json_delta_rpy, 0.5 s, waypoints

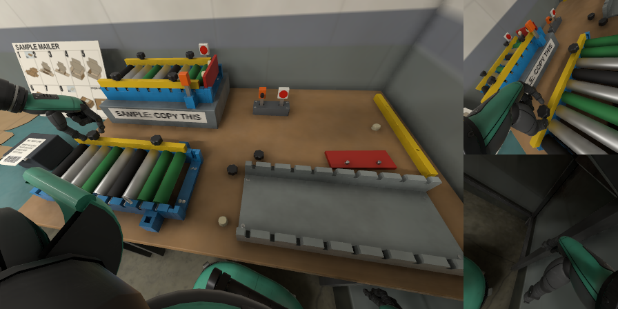R 224 -289 603, 0 0 -100, 100 0 0, 96, tips 15 -12 123, 21 106 124, 4 106 125, -13 107 122, -28 104 102. L 297 563 946, 0 0 -100, -93 36 0, 17, tips 10 -25 125, 20 -70 125, 6 -45 69, -10 -41 62, -22 -41 55. Base. Head 24 42. Camera 148 34 1249, 56 30 -77, 40 -91 -7

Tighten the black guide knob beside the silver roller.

{"right": {"position": {"x": 0.1, "y": 0.0, "z": -0.1}, "thumb": {"thumb_x": -0.1, "thumb_y": 0.1, "thumb_z": 0.0}, "index": {"index_x": 0.0, "index_y": -0.1, "index_z": 0.0}, "middle": {"middle_x": -0.1, "middle_y": -0.1, "middle_z": 0.0}, "ring": {"ring_x": -0.1, "ring_y": -0.1, "ring_z": 0.0}}, "left": {"position": {"x": 0.1, "y": 0.1, "z": -0.3}, "grip": 0.00, "thumb": {"thumb_x": 3.7, "thumb_y": -13.0, "thumb_z": -2.7}, "index": {"index_x": -3.4, "index_y": 13.4, "index_z": -1.7}, "middle": {"middle_x": 0.0, "middle_y": -0.4, "middle_z": -0.6}, "ring": {"ring_x": 0.0, "ring_y": 0.0, "ring_z": -0.2}, "little": {"little_x": 0.4, "little_y": 0.0, "little_z": -0.6}}, "base": {"forward": 0.1, "left": 0.0, "turn_left": 0.0}, "head": {"pan": -0.1, "tilt": -0.1}}
